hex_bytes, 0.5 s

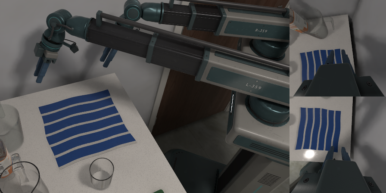R -54 741 821, -37 91 -18, -44 0 90, 24. L -281 741 703, -37 91 -18, -44 0 90, 24. Camera 1836, 11 74 66, 99 -15 0

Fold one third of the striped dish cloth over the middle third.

6F4805A5B7FC7D57FDB256FA800A53800800800B27
